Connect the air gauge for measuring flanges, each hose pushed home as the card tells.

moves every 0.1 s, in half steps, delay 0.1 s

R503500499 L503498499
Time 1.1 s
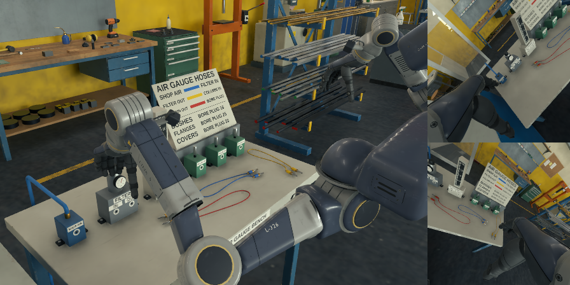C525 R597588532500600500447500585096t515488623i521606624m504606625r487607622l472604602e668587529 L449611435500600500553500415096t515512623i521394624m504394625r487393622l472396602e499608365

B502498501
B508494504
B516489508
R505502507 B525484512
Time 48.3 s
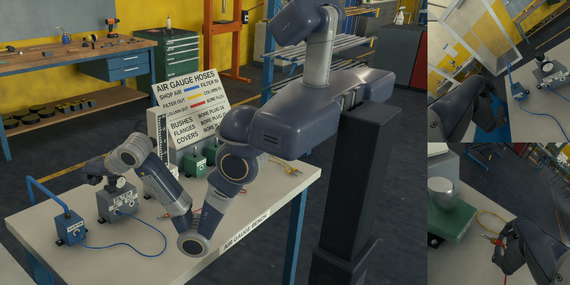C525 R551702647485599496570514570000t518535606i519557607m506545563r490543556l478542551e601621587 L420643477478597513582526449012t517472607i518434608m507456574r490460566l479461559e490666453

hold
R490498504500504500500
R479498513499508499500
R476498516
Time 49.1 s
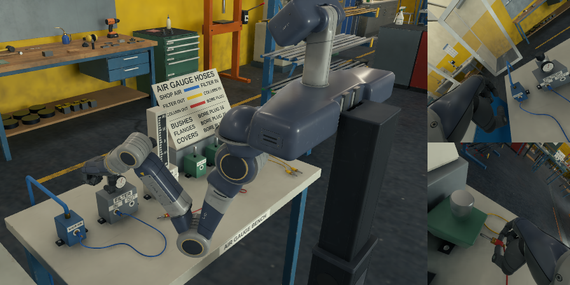C525 R546702651485599496573514567000t518535606i519557607m506545563r490543556l478542551e593622588 L420643477478597513582526449012t517472607i518434608m507456574r490460566l479461559e490666453

R492498506
hold
hold
hold
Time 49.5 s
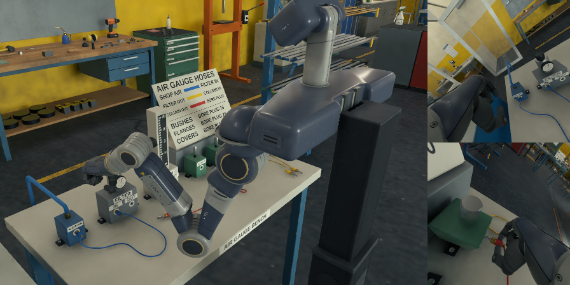C525 R544702652485599496572514567000t518535606i519557607m506545563r490543556l478542551e590622588 L420643477478597513582526449012t517472607i518434608m507456574r490460566l479461559e490666453

R494498506
R485498513
R480498514
R480498514
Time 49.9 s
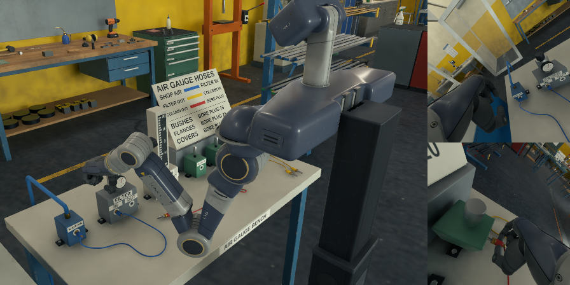C525 R543702654485599496573514567000t517535605i519557607m506545563r490543556l478542551e587622588 L421642477478597513582526449012t517472607i518434608m507456574r490460566l479461559e490666453

R482498513
R480496514t506517490
R480496517
R482498516
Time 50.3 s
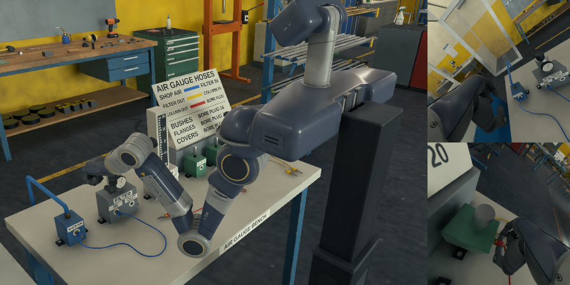C525 R541702656485599496573514567000t516536605i519557607m506545563r490543556l478542551e581622588 L421642476478597514582526449012t517472607i518434608m507456574r490460566l479461559e490666454

R485496513
Rt503517491
hold
R490496507
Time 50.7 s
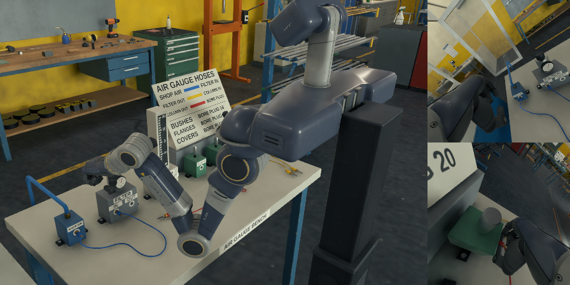C525 R539703657485599496573514567000t516535605i519557607m506545563r490543556l478542551e578623587 L421642476478597514582526449012t517472607i518434608m507456574r490460566l479461559e490666454

R496496501
R501496499
R504496496
R506496494
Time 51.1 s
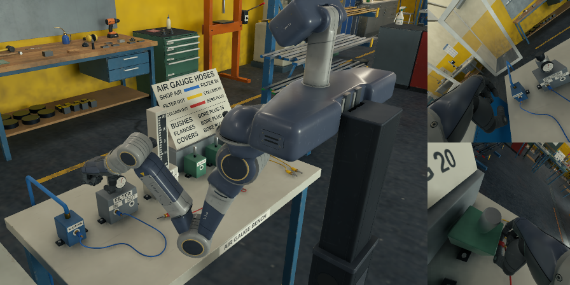C525 R539703657485599496573514567000t515536605i519557607m506545563r490543556l478542551e580622588 L420643477478597513582526449012t517472607i518434608m507456574r490460566l479461559e489666454

hold
hold
hold
hold
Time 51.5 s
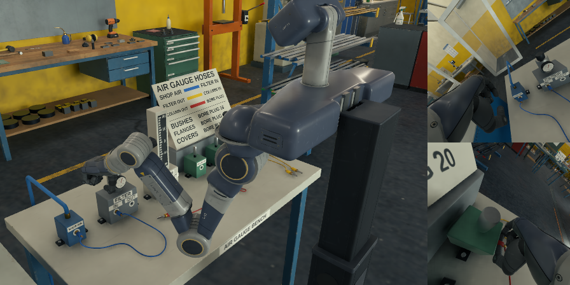C525 R539703657485599496572514568000t516535605i519557607m506545563r490543556l478542551e581622588 L420643477478597513582526449012t517472607i518434608m507456574r490460566l479461559e489666453

hold
hold
hold
hold
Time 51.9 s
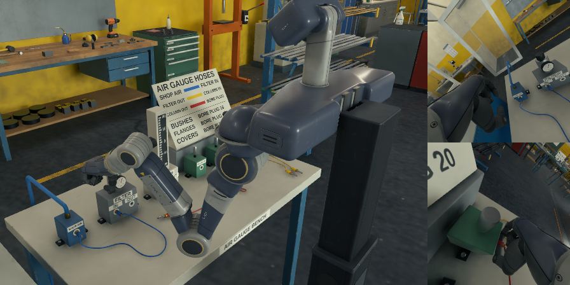C525 R539703657485599496572514568000t516535605i519557607m506545563r490543556l478542551e581622588 L420643477478597513582526449012t517472607i518434608m507456574r490460566l479461559e490666453

Rt502511494i501490494
R501496496t500502499i500498499
Rt500499500i500501500
R506494494t500497501i500502500
R513482490t500496500i500503499e518486507
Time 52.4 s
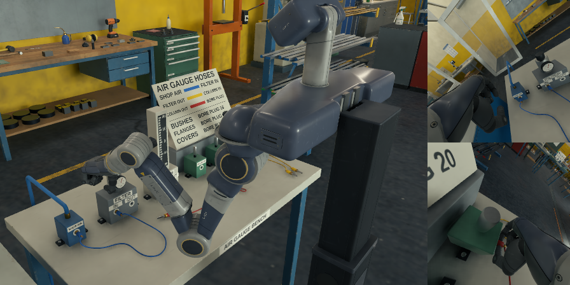C525 R540702657485599496572514568003t516533606i518560608m506545563r490543556l478542551e582622588 L420643477478597513582526449012t517472607i518434608m507456574r490460566l479461559e490666453

R521468487t500494501i500506500m500500502r500499501l500499501
R531450480t500495500i499506500m500499506r500500503l501498505
R536440468t501499500i499502500m500498507r500499504l500499503
R524446450m500499507r500499503l501498505
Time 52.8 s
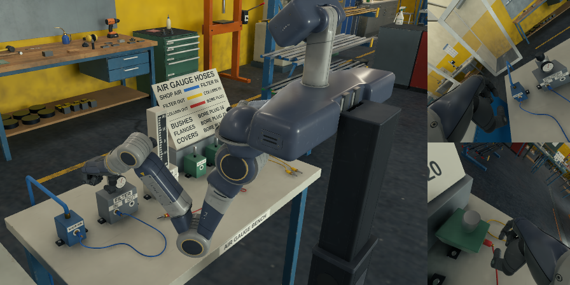C525 R545694653485599496573514567011t516528606i518565607m506544567r490542558l478541554e590618589 L420643477478597513582526449012t517472607i518434608m507456574r490460566l479461559e489666454

R499460429500496500500i500499500m500500505r500497504l500500503e544478501
R471472410500486500500m500501504r500498504
R448482396503474500500r500498503l500500502
R435488389503464500500r500500502e500496500
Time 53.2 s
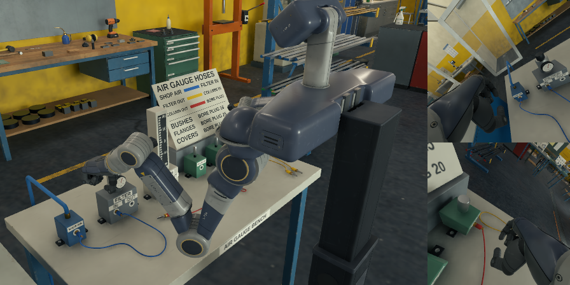C525 R542686637485599496567513573009t517529606i518564607m507543573r490540563l478540557e602614589 L420642477478597513582526449012t517472607i518434608m507456574r490460566l479461559e489666454

R432494389503458500500r500500502
R430496392503456500500l501500501e473498505
R428500390503458500500r500501501
R425500393504458501500r500501501l500499501e451504505
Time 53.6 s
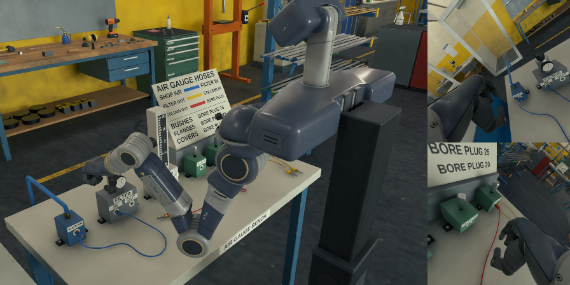C525 R525685611487599495538510592009t517529606i518565607m507544574r490540565l479540559e598614590 L420643477478597513582526449012t517472607i518434608m507456574r490460566l479461559e489666454

R425504393504456501500l500499501
R424506395504456499500e432506501
R425508393504458499500
R424508395504458501500e421510492
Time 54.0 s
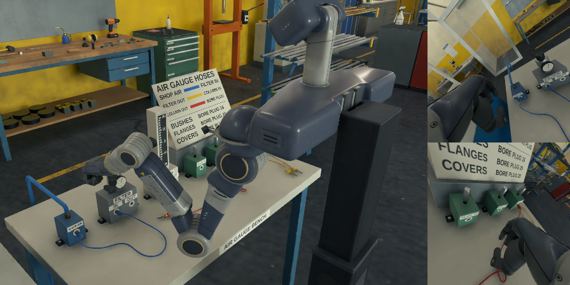C525 R511686591489599495511506599009t517529606i518565607m507544574r490540566l479539560e588615590 L420643477478597513582525449012t517472607i518434608m507456574r490460566l479461559e490665453

R424510398504458501500
R423512399503456500500e415508481
R423514399503456500500
R421514400504458501500e412508467
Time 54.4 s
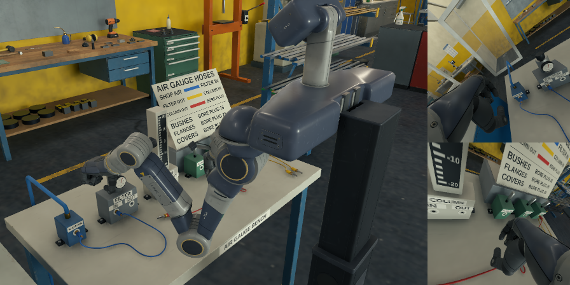C525 R493689569491599494478504597009t517529606i518565607m507544574r490540566l479539560e570617587 L420643477478597513582526449012t517472607i518434608m507456574r490460566l479461559e489666454

R421516400504460501500
R423520405504462501500e417510453
R427526409504466501500
R438528423501478501500e434516447
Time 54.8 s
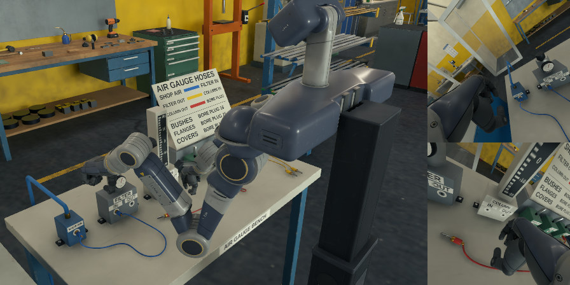C525 R476694547493600495450500587009t517529606i518565607m507544574r490540566l479539560e550619579 L420643476478597513582526449012t517472607i518434608m507456574r490460566l479461559e489666454

R448530438
R464530459499498501500
R477530478
R491518492
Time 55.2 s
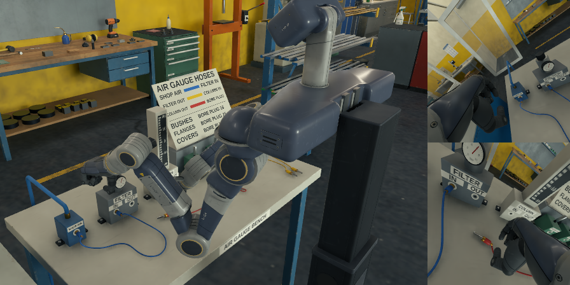C525 R465700535493600495444500583009t517529606i518565607m507544574r490540566l479539560e538624568 L420643476478597513582526449012t517472607i518434608m507456574r490460566l479461559e489666454

hold
R503498500
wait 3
R503500503
hold
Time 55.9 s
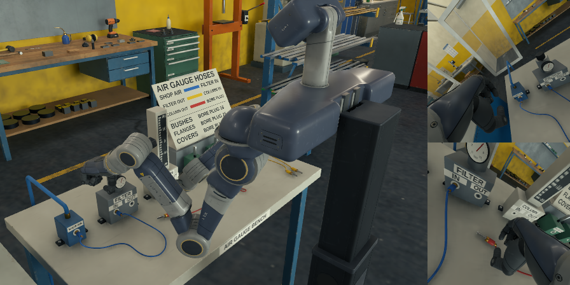C525 R464702535493600495444500583009t517529606i518565607m507544574r490540566l479539560e537625566 L420643476478597513582526449012t517472607i518434608m507456574r490460566l479461559e489666454

hold
R503498500
hold
hold
R494512503500502500500
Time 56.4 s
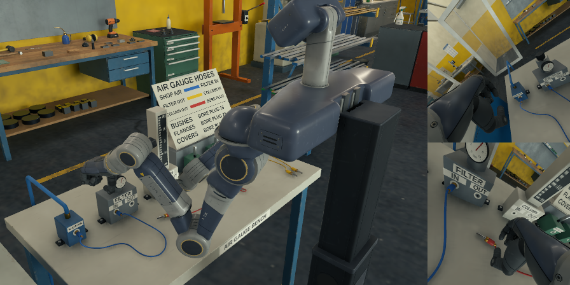C525 R464702535493600495444500583009t517529606i518565607m507544574r490540566l479539560e538625566 L420643476478597513582526449012t517472607i518434608m507456574r490460566l479461559e489666454

R489526506501504501500e489508483
R489534506501506501500
R492534503500506500500
R496528501500506500500
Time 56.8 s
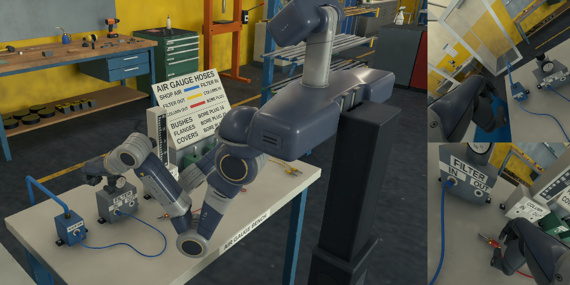C525 R462709536493600496448500585009t517529606i518565607m507544574r490540566l479539560e536628562 L420643476478597513582526449012t517472607i518434608m507456574r490460566l479461559e489666454

R499520501
hold
hold
hold
